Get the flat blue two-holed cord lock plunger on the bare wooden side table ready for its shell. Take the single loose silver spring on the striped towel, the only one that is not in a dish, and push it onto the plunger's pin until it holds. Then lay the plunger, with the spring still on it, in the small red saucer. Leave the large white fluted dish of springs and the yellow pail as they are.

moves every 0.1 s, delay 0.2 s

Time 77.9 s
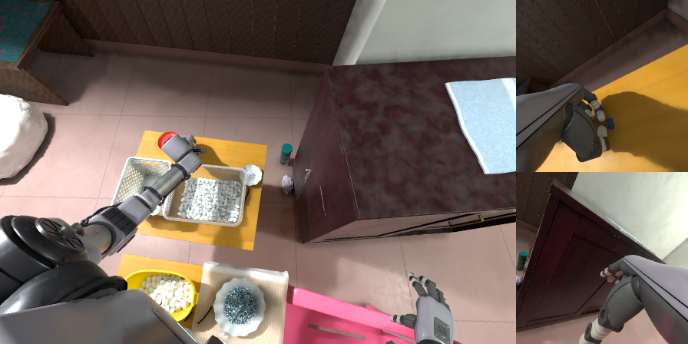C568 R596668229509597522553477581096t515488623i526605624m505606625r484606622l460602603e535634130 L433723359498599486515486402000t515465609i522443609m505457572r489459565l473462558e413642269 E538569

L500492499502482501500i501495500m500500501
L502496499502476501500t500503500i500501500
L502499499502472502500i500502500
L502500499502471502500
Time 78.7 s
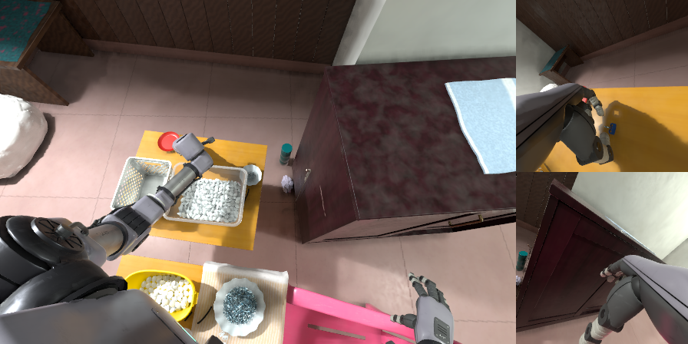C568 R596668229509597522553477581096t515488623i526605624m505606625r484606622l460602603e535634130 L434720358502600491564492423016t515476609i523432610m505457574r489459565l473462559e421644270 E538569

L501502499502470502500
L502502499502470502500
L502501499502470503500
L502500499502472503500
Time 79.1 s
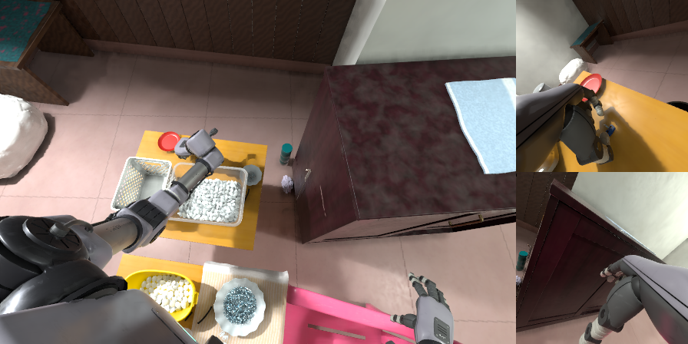C568 R596668229509597522553477581096t515488623i526605624m505606625r484606622l460602603e535634130 L434721358503600495590496456016t515476609i523432610m505457574r489459565l473462559e431644275 E538569

L501500499502476502500
L501500499501482501500
L500501499501488501500
hold
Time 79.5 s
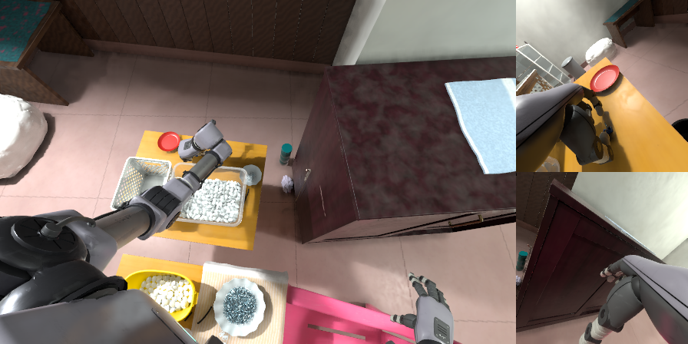C568 R596668229509597522553476581096t515488623i526605624m505606625r484606622l460602603e535634130 L435721358501600499600499494016t515476609i523432610m505457574r489459565l473462559e440641283 E538569

hold
hold
L501501500500499500500
L502502501
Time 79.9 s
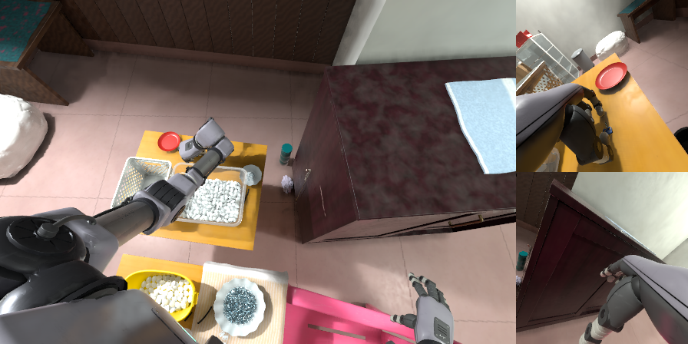C568 R596668229509597522553477581096t515488623i526605624m505606625r484606622l460602603e535634130 L435721357500600500600500505016t515476609i523432610m505457574r489459565l473462559e442640285 E538569

L502504500
L501504500
L500504500
L500503500
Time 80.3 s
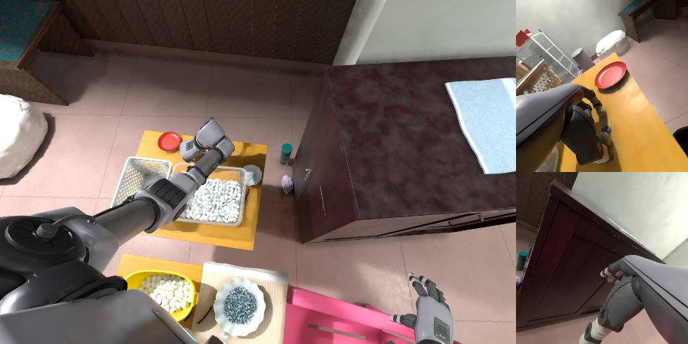C568 R596668229509597522553477581096t515488623i526605624m505606625r484606622l460602603e535634130 L435722357500600500600500506016t515476609i523432610m505457574r489459565l473462559e443640286 E538569

L500502500500499500500
hold
hold
Li500502500
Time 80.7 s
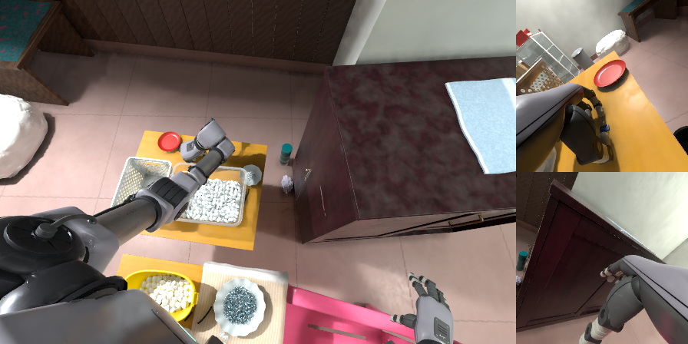C568 R596668229509597522553477581096t515488623i526605624m505606625r484606622l460602603e535634130 L435723357500600500600500506016t515475609i523432610m505457574r489459565l473462559e444639287 E538569

Lt500496500i499505500
Lt500492500
Lt500491500i499505500
Lt500498500i499505500
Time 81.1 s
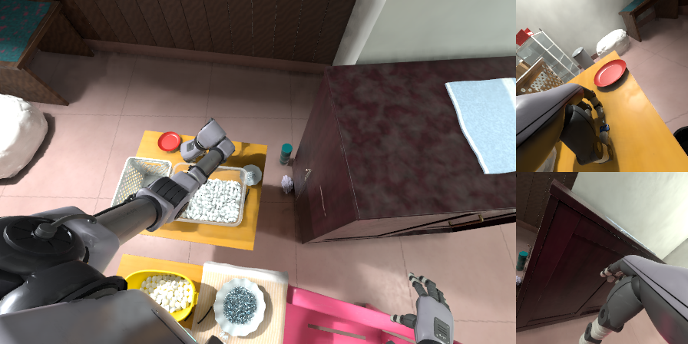C568 R596668229509597522553477581096t515488623i526605624m505606625r484606622l460602603e535634130 L435723357500600500600500507013t515474608i523435610m505457574r489459565l473462559e444639287 E538569

Lt500501500i499505500
Lt500501500
Lt500498500
Lt500501500
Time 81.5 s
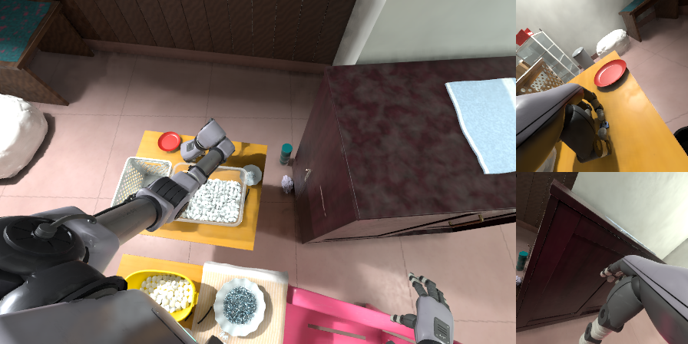C568 R596668229509597522553477581096t515488623i526605624m505606625r484606622l460602603e535634130 L435724357500600500600500507005t515469608i522441610m505457574r489459565l473462559e445639287 E538569

Lt501498499i500503499m500500499r500500499l500500499
Lt501498499i500503498m500500497r500500497l500500497
hold
Lt500497500i500498500m500500501r500501502l500500502
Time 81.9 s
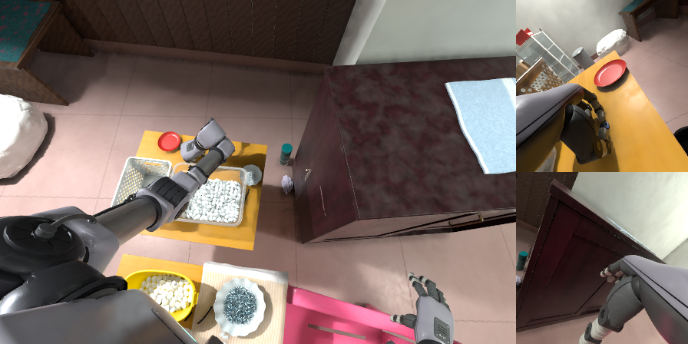C568 R596668229509597522553477581096t515488623i526605624m505606625r484606622l460602603e535634130 L435724357500600500600500507003t516468608i522443609m505457574r489459565l473462559e445639287 E538569

Lt500497501i500498501l500500503
Lt500497501
Lm500500501
Lt500504500i501495500
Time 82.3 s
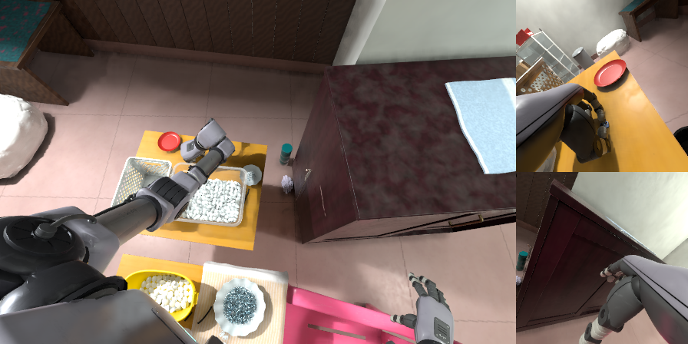C568 R596668229509597522553477581096t515488623i526605624m505606625r484606622l460602603e535634130 L435724357500600500600500507002t516466608i522441610m505457574r489460566l473462559e445639287 E538569

Lt500508501i501492500
L500500500t500510500
Lt499509501i500495500
Lt499506500i500499500
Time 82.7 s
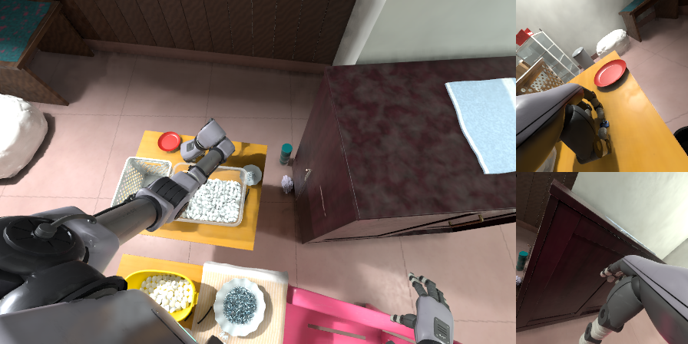C568 R596668229509597522553477581096t515488623i526605624m505606625r484606622l460602603e535634130 L435723357500600500600500507009t516469608i523435610m505457574r489460566l473462560e445639287 E538569

Lt500501500i500501500
Lt501498499i500502499r500500499
Lt501495499i500504499m500500497r500500497l500500498
Li500503499
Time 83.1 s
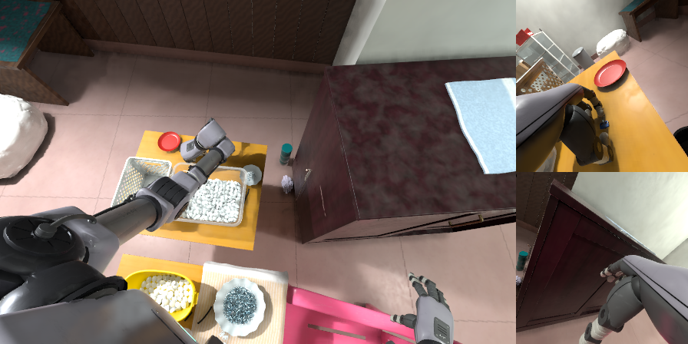C568 R596668229509597522553477581096t515488623i526605624m505606625r484606622l460602603e535634130 L435723357500600500600500507016t515476609i523433610m505457574r489460566l473462560e445639287 E538569

Lm500500497r500500497l500500497
Lt499502501i500499501m500500502r500500502l500500501
Lt499502501i500498501m500500503l500500502
hold
L500500500500498500500
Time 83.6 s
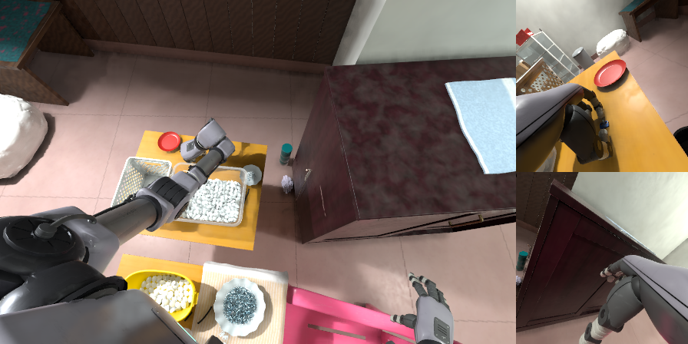C568 R596668229509597522553477581096t515488623i526605624m505606625r484606622l460602603e535634130 L435723357500600500600500507010t516472608i522436609m505457571r489460563l473462557e445639287 E538569

L499499500500494500500
L499499500500491500500
L499500500500491500500
L500500500500493500500
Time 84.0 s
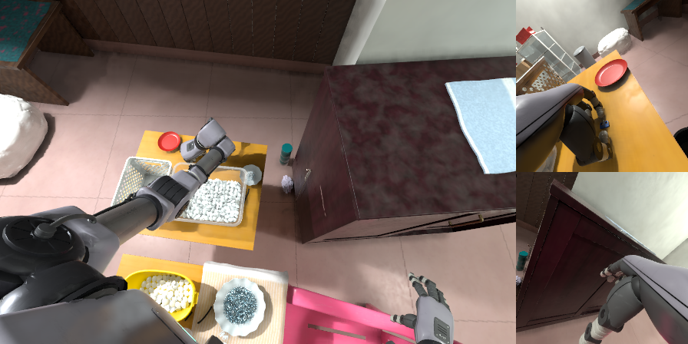C568 R596668229509597522553477581096t515488623i526605624m505606625r484606622l460602603e535634130 L435723357500600500599500511013t515473609i523434610m505457574r489460566l473462559e445639288 E538569

L500501500500496500500
hold
hold
hold
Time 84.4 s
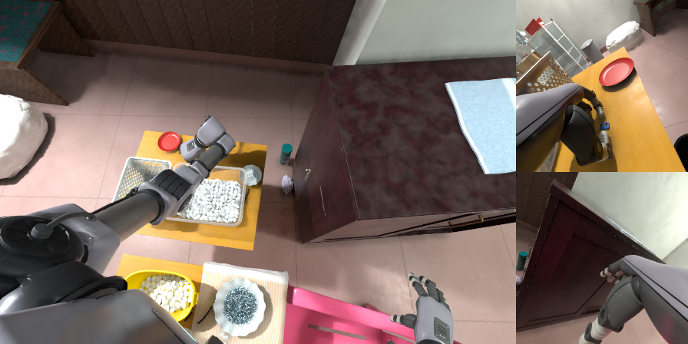C568 R596668229509597522553477581096t515488623i526605624m505606625r484606622l460602603e535634130 L435723357500600500598500520013t515473609i523434610m505457574r489460566l473462559e447637291 E538569

hold
Lt501495500i500504500
Lt500494500i499505500
Li499505500
Li500504500
hold
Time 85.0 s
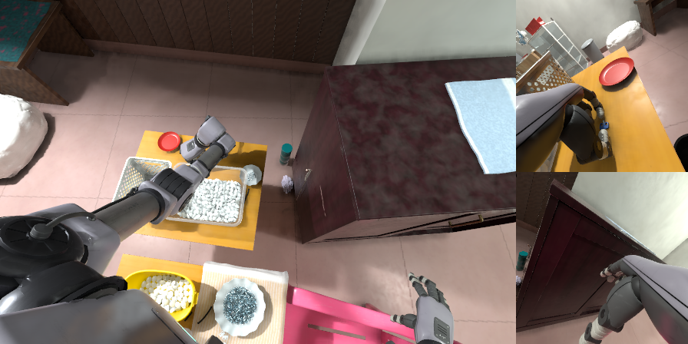C568 R596668229509597522553477581096t515488623i526605624m505606625r484606622l460602603e535634130 L435723357500600500598500521008t516470609i522437610m505457574r489460566l473462559e447636292 E538569

L500500500t500499500
Lt500501499i500502499
Lt501499498i500504498m500500498r500499498l500500498
Lt501498499m500500497r500500497
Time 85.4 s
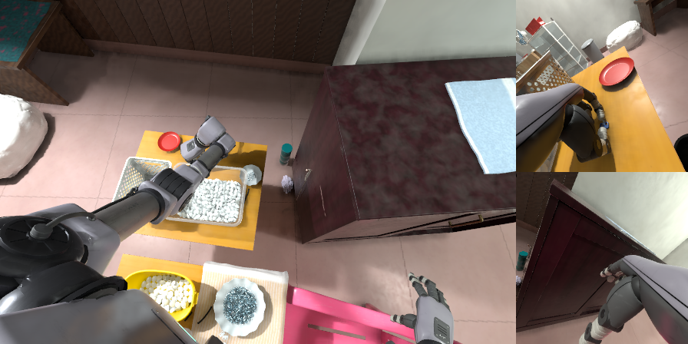C568 R596668229509597522553477581096t515488623i526605624m505606625r484606622l460602603e535634130 L435723357500600500598500521003t515467608i522441610m505457574r489460566l473462559e447636292 E538569

Li500503499m500500497r500500497l500500497
Lm500500497r500500497
Lt500498501i500499501m500500503r500500503l500500502
Lt500497501
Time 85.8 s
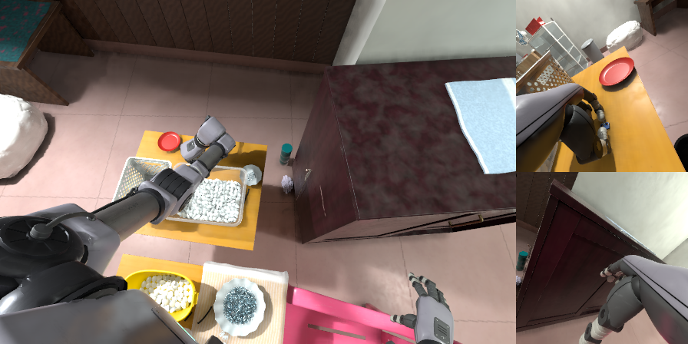C568 R596668229509597522553477581096t515488623i526605624m505606625r484606622l460602603e535634130 L435723357500600500598500521003t516468608i522443609m505457571r489460563l473462557e447636292 E538569

Li500498500
hold
hold
Li500501500
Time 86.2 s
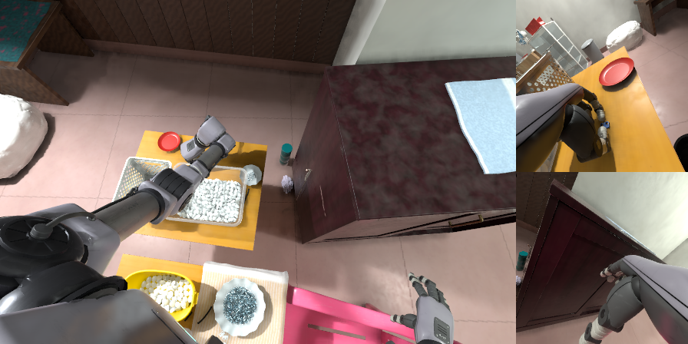C568 R596668229509597522553477581096t515488623i526605624m505606625r484606622l460602603e535634130 L435723357500600500598500521002t516466609i522441610m505457574r489460566l473462559e447636292 E538569

Lt499503500i500498500
Lt500508500i501493500
Lt500510500i501492500
Lt500509500i501496500
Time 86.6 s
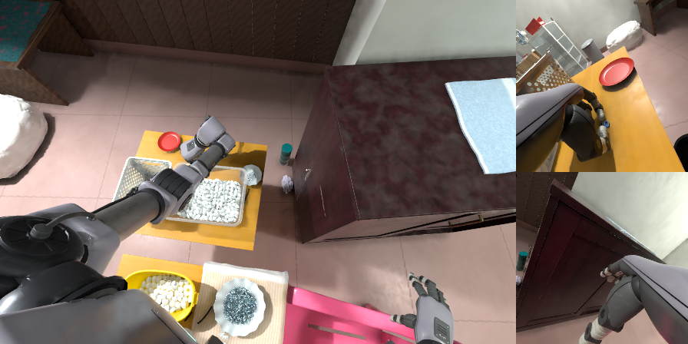C568 R596668229509597522553477581096t515488623i526605624m505606625r484606622l460602603e535634130 L435723357500600500598500521002t516465609i522440610m505457574r489460566l473462559e447636292 E538569

Lt499506500
Lt500503500
Lt500499499i500501499
L500499500t501495499i500503499m500500497r500500498l500500498
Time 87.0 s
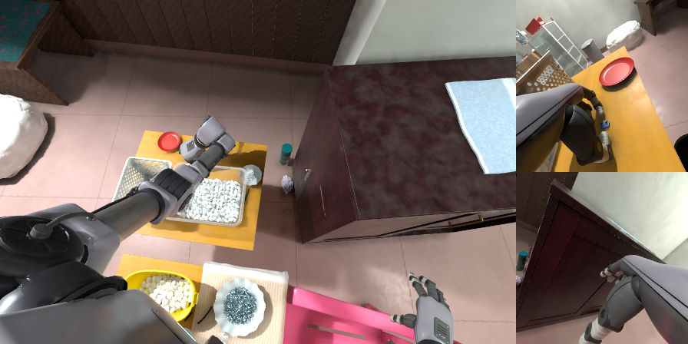C568 R596668229509597522553477581096t515488623i526605624m505606625r484606622l460602603e535634130 L435723357500600500598500521016t515476608i523433610m505457574r489460566l473462559e447636292 E538569

L500499500500501500500i500503499r500500497
L500500499500502500500m500500497r500500497l500500497
L501500497499504500500t500500501i500498501m500500502r500500502l500500502
L503500496500505500500
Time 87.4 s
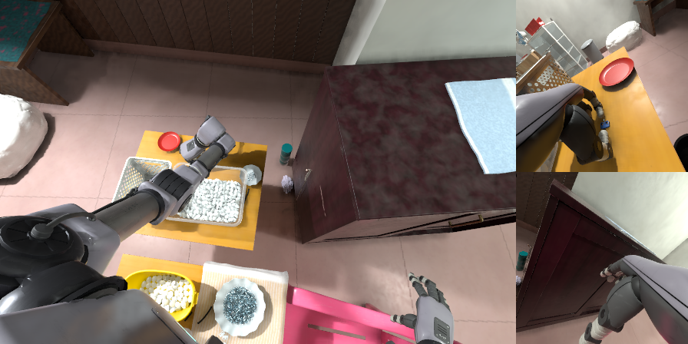C568 R596668229509597522553477581096t515488623i526605624m505606625r484606622l460602603e535634130 L435723357500600500598500520011t516472607i522436609m505457572r489460564l473462558e447637291 E538569

L504500496500504500500
L504500497
L503500500500501500500t500501500
hold
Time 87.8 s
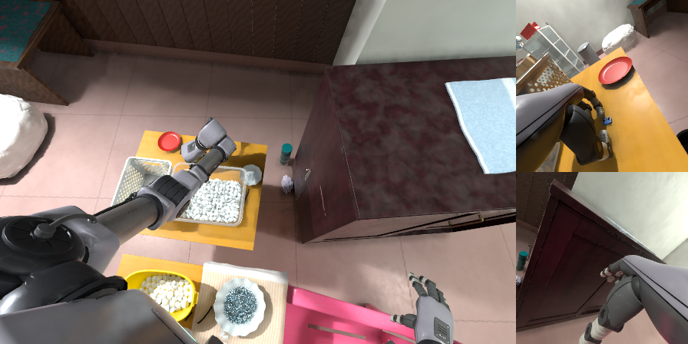C568 R596668229509597522553477581096t515488623i526605624m505606625r484606622l460602603e535634130 L436723356500600500599500514012t516473608i523434610m505457574r489460566l473462560e446639288 E538569

L501500500
hold
hold
hold
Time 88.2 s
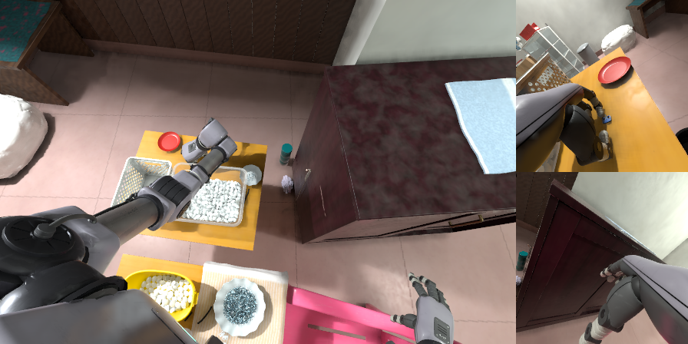C568 R596668229509597522553477581096t515488623i526605624m505606625r484606622l460602603e535634130 L437723356500600500599500514013t516473608i523434610m505457574r489460566l473462560e446639288 E538569

L500501501
hold
L500500501
L500500501
hold
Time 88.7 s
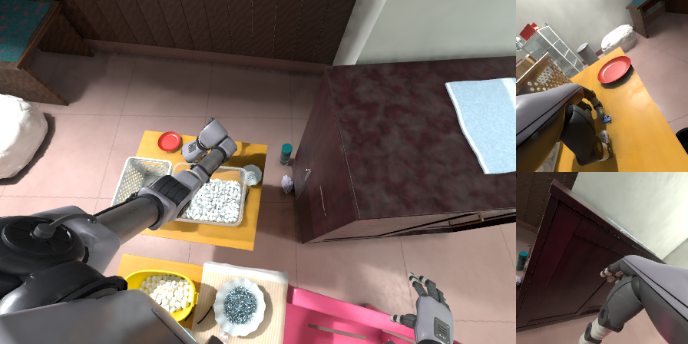C568 R596668229509597522553477581096t515488623i526605624m505606625r484606622l460602603e535634130 L437723356500600500599500514013t516473608i523434610m505457574r489460566l473462560e446639288 E538569

L500500501
hold
hold
hold
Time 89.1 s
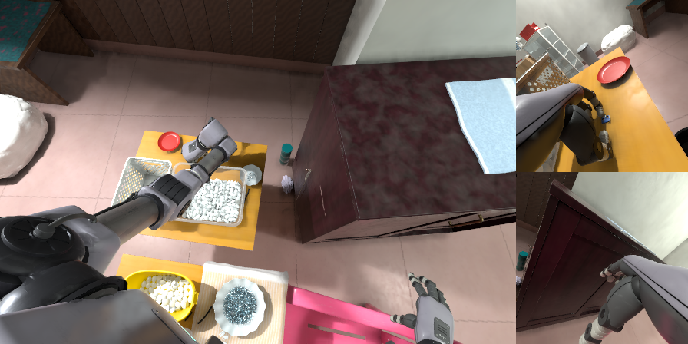C568 R596668229509597522553477581096t515488623i526605624m505606625r484606622l460602603e535634130 L437723356500600500599500514013t516473608i523434610m505457574r489460566l473462560e446638289 E538569

L499500501
hold
L500500501
hold
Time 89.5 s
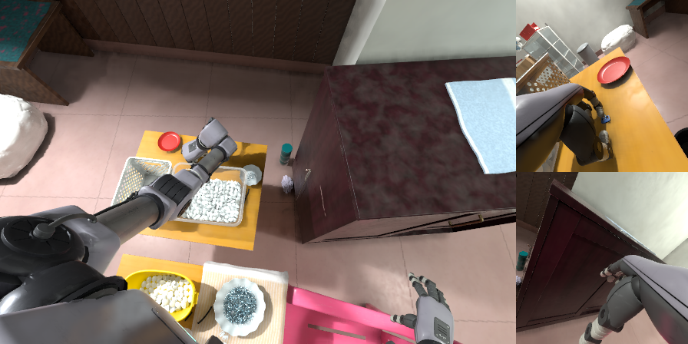C568 R596668229509597522553477581096t515488623i526605624m505606625r484606622l460602603e535634130 L437723357500600500599500514013t516473608i523434610m505457574r489460566l473462560e446638289 E538569

hold
hold
L499499500
L497499500
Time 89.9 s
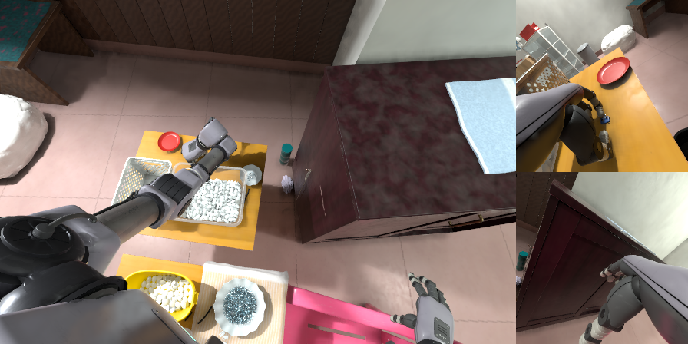C568 R596668229509597522553477581096t515488623i526605624m505606625r484606622l460602603e535634130 L437723357500600500599500514013t516473608i523434610m505457574r489460566l473462560e447638289 E538569

L494500500
L492500501500501500500
L493500503500504500500
L496500503500506500500
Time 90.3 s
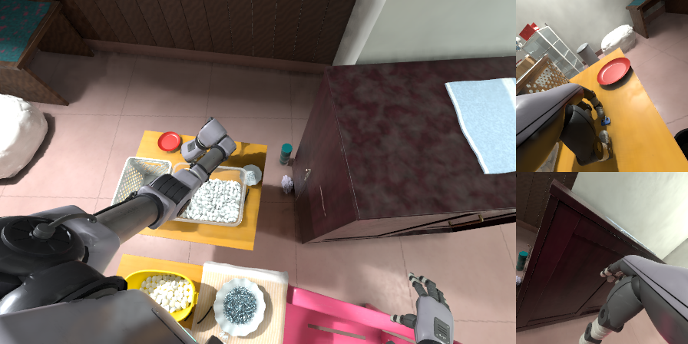C568 R596668229509597522553477581096t515488623i526605624m505606625r484606622l460602603e535634130 L436723357500600500599500514013t516473608i523434610m505457574r489460566l473462560e446638289 E538569

L499500502500507500500
L501501502500506500500
hold
hold
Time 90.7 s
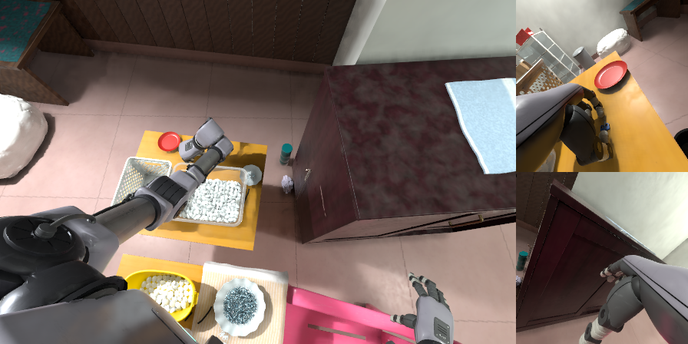C568 R596668229509597522553477581096t515488623i526605624m505606625r484606622l460602603e535634130 L434723358500600500600500507013t516473608i523434610m505457574r489460566l473462560e444639288 E538569

hold
hold
hold
L501500502
L503500505
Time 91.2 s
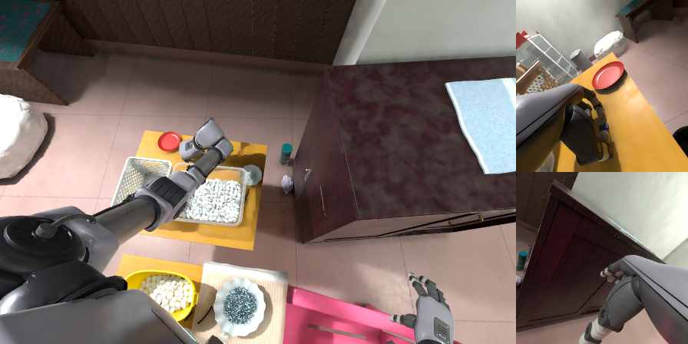C568 R596668229509597522553477581096t515488623i526605624m505606625r484606622l460602603e535634130 L434723358500600500600500504013t516473608i523434610m505457574r489460566l473462560e444639287 E538569

L505499506
L506499504
L506500501
L505501499
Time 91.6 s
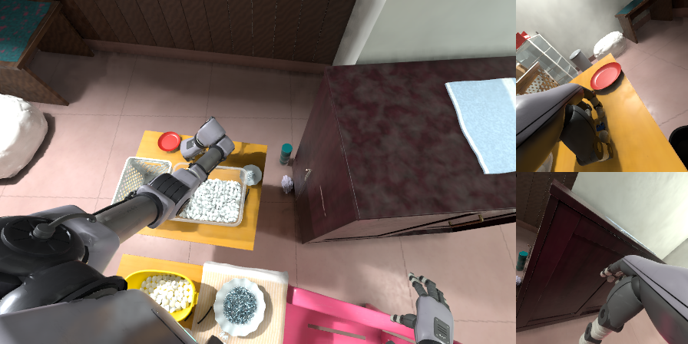C568 R596668229509597522553477581096t515488623i526605624m505606625r484606622l460602603e535634130 L436723360500600500600500504013t516473608i523434610m505457574r489460566l473462560e445638289 E538569

hold
L501500499
hold
hold
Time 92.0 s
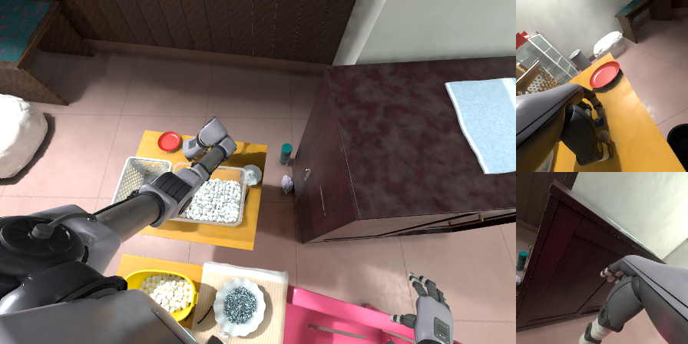C568 R596668229509597522553477581096t515488623i526605624m505606625r484606622l460602603e535634130 L437723360500600500600500504013t516473608i523434610m505457574r489460566l473462560e447638290 E538569

L500500499
hold
hold
L500500499
hold
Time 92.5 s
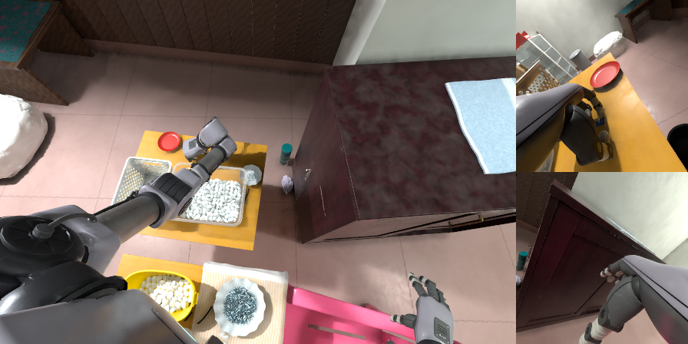C568 R596668229509597522553477581096t515488623i526605624m505606625r484606622l460602603e535634130 L437723359500600500600500504013t516473608i523434610m505457574r489460566l473462560e447638289 E538569

hold
hold
hold
L500500500
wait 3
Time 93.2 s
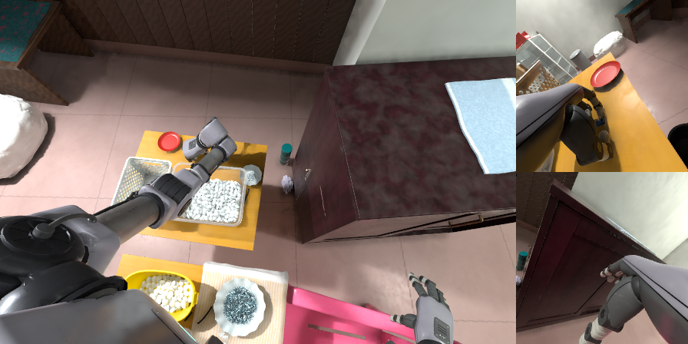C568 R596668229509597522553477581096t515488623i526605624m505606625r484606622l460602603e535634130 L437723359500600500600500504013t516473608i523434610m505457574r489460566l473462560e447638289 E538569

L500500499
hold
hold
hold
hold
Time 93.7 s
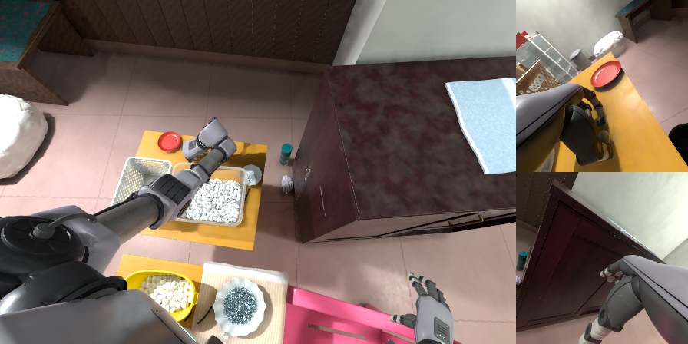C568 R596668229509597522553477581096t515488623i526605624m505606625r484606622l460602603e535634130 L437723359500600500600500504013t516473608i523434610m505457574r489460566l473462560e446638289 E538569

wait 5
L500500499
hold
hold
L499500501
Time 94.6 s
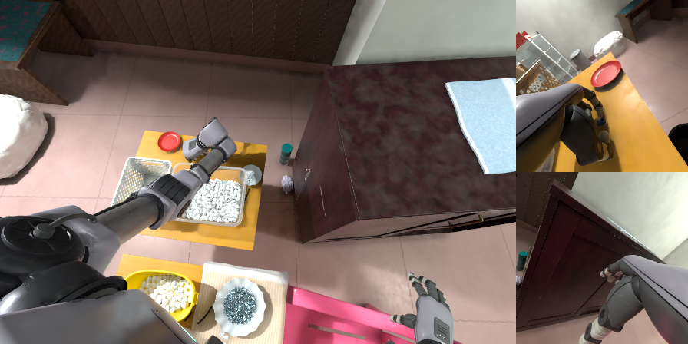C568 R596668229509597522553477581096t515488623i526605624m505606625r484606622l460602603e535634130 L437723359500600500600500504013t516473608i523434610m505457574r489460566l473462560e446638288 E538569

L497500502
L495499502
L493499501
L494500499500499500500
